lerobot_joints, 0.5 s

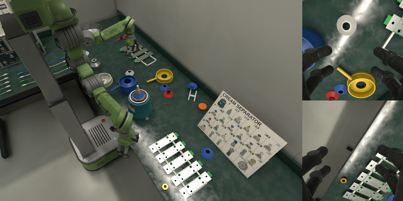R joints 88 -8 65 47 132 132 13, 97 -642 987, 0 0 -100, 86 51 0, 79, tips 19 -47 147, 18 48 147, -18 48 147, -18 -48 147. L joints -20 8 37 64 125 142 -6, 521 38 983, 0 -1 -100, 87 50 -1, 64, tips 18 40 142, 18 -40 142, -18 -40 142, -18 40 142. Torso joints 838. Base. Camera -53 -1101 1919, 35 54 -77, 83 -56 -2
{"right_j1.pos": 88.0, "right_j2.pos": -7.7, "right_j3.pos": 65.5, "right_j4.pos": 46.7, "right_j5.pos": 131.8, "right_j6.pos": 131.8, "right_j7.pos": 13.2, "right_grip.pos": 63, "right_thumb_x.pos": 18.6, "right_thumb_y.pos": -47.4, "right_thumb_z.pos": 146.5, "right_index_x.pos": 18.4, "right_index_y.pos": 47.8, "right_index_z.pos": 146.7, "right_middle_x.pos": -18.4, "right_middle_y.pos": 48.0, "right_middle_z.pos": 146.5, "right_ring_x.pos": -18.4, "right_ring_y.pos": -48.0, "right_ring_z.pos": 146.6, "left_j1.pos": -19.6, "left_j2.pos": 7.9, "left_j3.pos": 37.5, "left_j4.pos": 64.5, "left_j5.pos": 125.1, "left_j6.pos": 141.9, "left_j7.pos": -5.9, "left_grip.pos": 51, "left_thumb_x.pos": 18.3, "left_thumb_y.pos": 40.0, "left_thumb_z.pos": 142.1, "left_index_x.pos": 18.4, "left_index_y.pos": -40.1, "left_index_z.pos": 141.7, "left_middle_x.pos": -18.4, "left_middle_y.pos": -40.1, "left_middle_z.pos": 141.6, "left_ring_x.pos": -18.4, "left_ring_y.pos": 40.2, "left_ring_z.pos": 141.7, "t1.pos": 837.8, "forward.pos": 0.0, "left.pos": 0.0, "turn_left.pos": 0.0}

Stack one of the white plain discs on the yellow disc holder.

{"right_j1.pos": 88.0, "right_j2.pos": -7.7, "right_j3.pos": 65.5, "right_j4.pos": 46.7, "right_j5.pos": 131.8, "right_j6.pos": 131.8, "right_j7.pos": 13.2, "right_grip.pos": 62, "right_thumb_x.pos": 18.6, "right_thumb_y.pos": -47.2, "right_thumb_z.pos": 146.5, "right_index_x.pos": 18.4, "right_index_y.pos": 47.7, "right_index_z.pos": 146.8, "right_middle_x.pos": -18.4, "right_middle_y.pos": 47.7, "right_middle_z.pos": 146.5, "right_ring_x.pos": -18.4, "right_ring_y.pos": -47.7, "right_ring_z.pos": 146.6, "left_j1.pos": -5.7, "left_j2.pos": 4.2, "left_j3.pos": 35.0, "left_j4.pos": 68.0, "left_j5.pos": 128.1, "left_j6.pos": 136.7, "left_j7.pos": -6.2, "left_grip.pos": 51, "left_thumb_x.pos": 18.3, "left_thumb_y.pos": 40.8, "left_thumb_z.pos": 141.4, "left_index_x.pos": 18.4, "left_index_y.pos": -40.2, "left_index_z.pos": 141.6, "left_middle_x.pos": -18.4, "left_middle_y.pos": -40.2, "left_middle_z.pos": 141.5, "left_ring_x.pos": -18.4, "left_ring_y.pos": 40.0, "left_ring_z.pos": 141.5, "t1.pos": 837.8, "forward.pos": 0.0, "left.pos": 0.0, "turn_left.pos": 0.0}
